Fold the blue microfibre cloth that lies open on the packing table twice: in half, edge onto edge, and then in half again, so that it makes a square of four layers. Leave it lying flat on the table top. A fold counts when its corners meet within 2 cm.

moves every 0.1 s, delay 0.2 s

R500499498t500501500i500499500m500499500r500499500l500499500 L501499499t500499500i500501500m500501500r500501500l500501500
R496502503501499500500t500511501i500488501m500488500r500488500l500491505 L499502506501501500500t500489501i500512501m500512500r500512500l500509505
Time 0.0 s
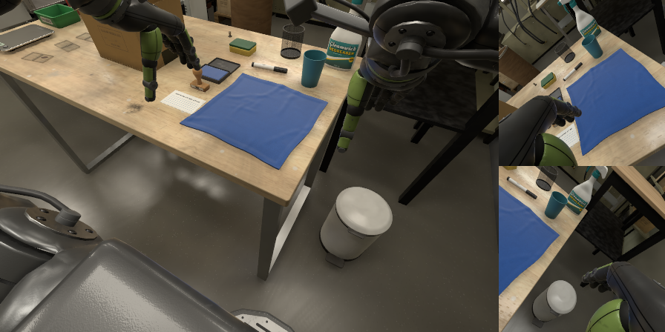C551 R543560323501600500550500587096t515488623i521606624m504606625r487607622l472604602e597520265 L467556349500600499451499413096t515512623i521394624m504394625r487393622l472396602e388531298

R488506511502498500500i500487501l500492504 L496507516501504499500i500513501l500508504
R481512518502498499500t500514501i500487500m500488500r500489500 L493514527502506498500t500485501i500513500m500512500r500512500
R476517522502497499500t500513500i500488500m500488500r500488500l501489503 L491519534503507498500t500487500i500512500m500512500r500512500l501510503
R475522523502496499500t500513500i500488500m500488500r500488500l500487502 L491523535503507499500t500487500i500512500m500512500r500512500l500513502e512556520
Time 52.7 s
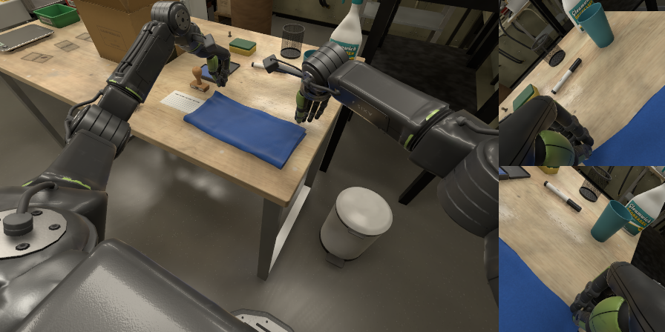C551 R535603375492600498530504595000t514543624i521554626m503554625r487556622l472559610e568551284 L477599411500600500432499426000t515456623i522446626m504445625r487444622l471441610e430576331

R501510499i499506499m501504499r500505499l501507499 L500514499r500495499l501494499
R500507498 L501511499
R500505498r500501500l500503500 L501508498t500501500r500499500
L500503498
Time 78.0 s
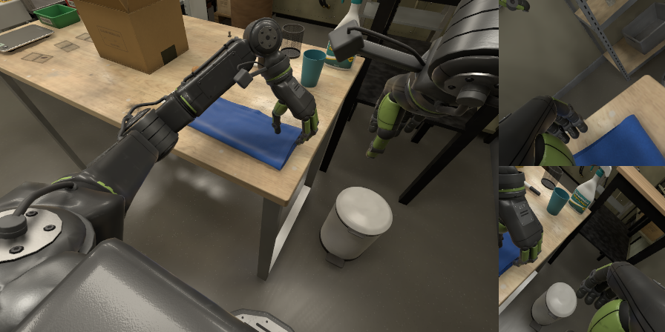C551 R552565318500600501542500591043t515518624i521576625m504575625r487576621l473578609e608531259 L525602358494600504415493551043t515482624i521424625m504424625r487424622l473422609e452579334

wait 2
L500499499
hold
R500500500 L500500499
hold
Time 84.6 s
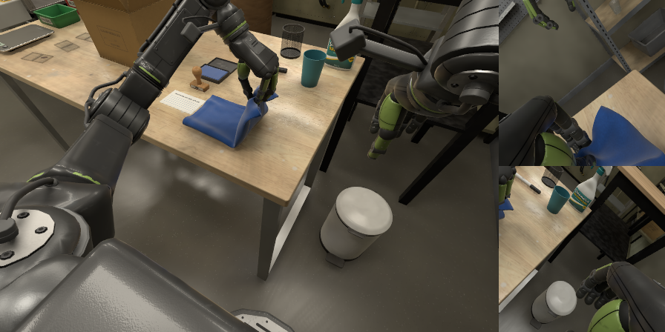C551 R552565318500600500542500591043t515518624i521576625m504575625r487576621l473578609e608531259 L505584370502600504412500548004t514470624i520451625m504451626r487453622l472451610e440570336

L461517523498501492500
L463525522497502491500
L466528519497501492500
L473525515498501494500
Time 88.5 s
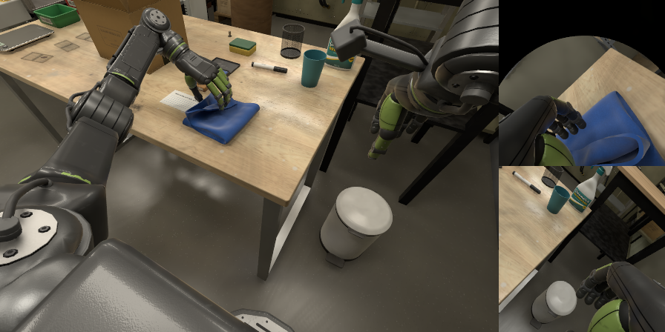C551 R552565318500600500542500591043t515518624i521576625m504575625r487576621l473578609e608531259 L473600389523597496416522549056t515489624i521418625m504418625r487417622l472415609e433569334

L494465496499490500500
L494468493499486501500
L494469490499485501500e474499489
L493469487499485500500
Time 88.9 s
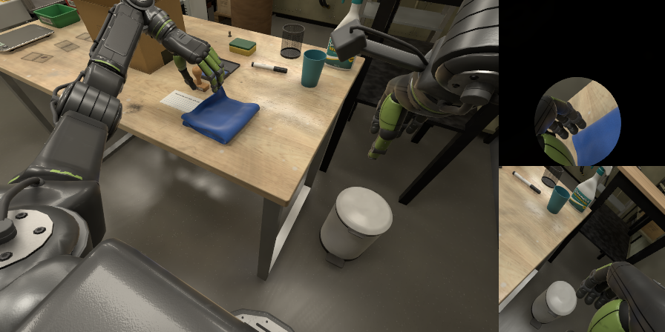C551 R552565318500600500542500591043t515518624i521576625m504575625r487576621l473578609e608531259 L470586390524597498411522539056t515489624i521418625m504418625r487417622l472415609e430565334

L491470484498484500500
L490472481498485499500
L490476480499487499500
L491482482499490500500
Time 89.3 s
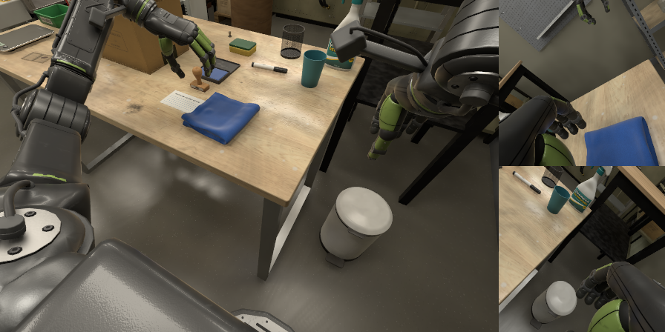C551 R552566318500600500542500591043t515518624i521576625m504575625r487576621l473578609e609531259 L466573385523597502404522516056t515489624i521418625m505418625r487417622l472415609e417565329

L495490489499495500500
hold
hold
L501499499500500500500
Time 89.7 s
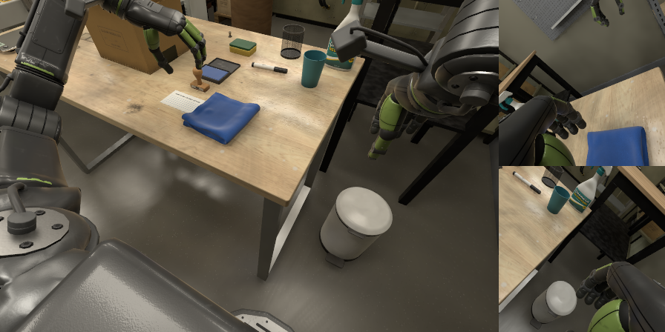C551 R552565318500600500542500591043t515518624i521576625m504575625r487576621l473578609e609531259 L463567379522597504403522504056t515489624i521418625m505418625r487417622l472415609e408564323

hold
hold
hold
hold
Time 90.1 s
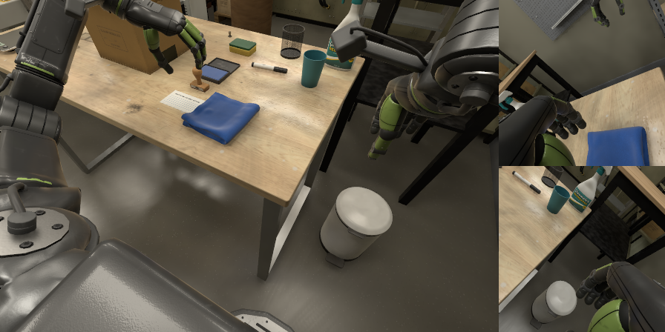C551 R552566318500600500542500591043t515518624i521576625m504575625r487576621l473578609e609531259 L463567379523597503403522504056t515489624i521418625m505418625r487417622l472415609e408564323

hold
hold
hold
hold
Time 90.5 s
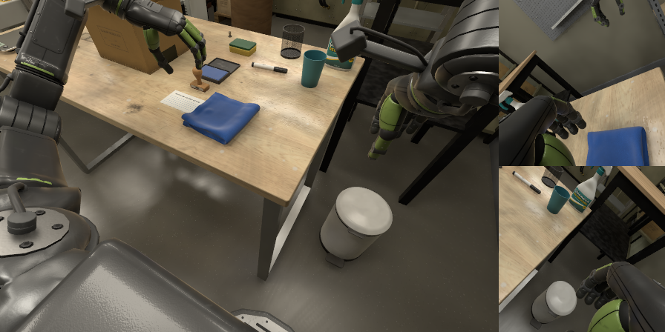C551 R552566318500600500542500591043t515518624i521576625m504575625r487576621l473578609e609531259 L463567379523597503403522504056t515489624i521418625m505418625r487417622l472415609e408564323

hold
hold
hold
hold
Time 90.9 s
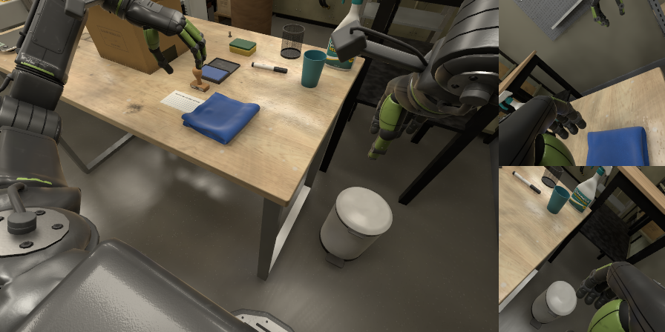C551 R552566318500600500542500591043t515518624i521576625m504575625r487576621l473578609e609531259 L463567379523597503403522504056t515489624i521418625m505418625r487417622l472415609e408564323

done
